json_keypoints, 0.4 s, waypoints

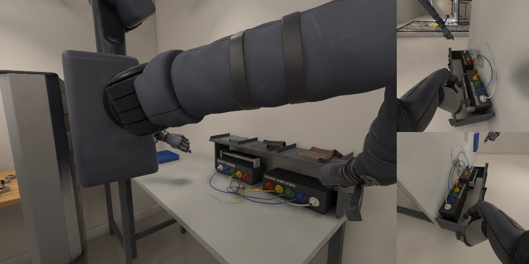R 602 -319 170, 79 0 -62, 0 100 0, 12, tips 14 28 124, 15 66 125, 7 43 74, -10 40 66, -22 39 60. L 445 360 169, 79 -1 -61, -10 99 -14, 11, tips 15 -28 124, 15 -66 125, 6 -43 74, -10 -40 66, -22 -39 59. Base. Camera -24 -542 432, 51 85 -15, 86 -52 -2
{"right": {"points": [507.3, -318.6, 243.4, 601.8, -334.8, 169.6, 602.0, -303.0, 169.6], "thumb": [14.4, 27.8, 124.0], "index": [15.4, 66.2, 125.1], "middle": [6.7, 43.1, 73.9], "ring": [-10.2, 40.5, 65.8], "little": [-21.6, 38.8, 59.8]}, "left": {"points": [349.9, 361.4, 242.5, 443.6, 375.6, 167.3, 446.6, 344.9, 171.6], "thumb": [14.8, -28.3, 124.1], "index": [15.3, -65.6, 125.2], "middle": [6.4, -43.4, 74.4], "ring": [-9.9, -40.0, 66.0], "little": [-21.6, -39.1, 59.1]}, "base": [0.0, 0.0, 0.000]}

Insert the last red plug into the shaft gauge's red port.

{"right": {"points": [498.9, -318.7, 244.2, 592.4, -349.2, 170.2, 594.3, -294.7, 170.3], "thumb": [15.0, 9.7, 124.0], "index": [14.9, 84.2, 125.1], "middle": [6.6, 43.7, 74.1], "ring": [-10.3, 40.6, 65.2], "little": [-21.4, 38.8, 59.8]}, "left": {"points": [347.6, 362.0, 244.1, 440.3, 386.9, 167.3, 445.3, 334.9, 174.7], "thumb": [14.8, -10.8, 124.1], "index": [14.8, -83.0, 125.2], "middle": [6.2, -43.5, 74.2], "ring": [-10.0, -39.9, 66.0], "little": [-21.4, -39.1, 59.2]}}
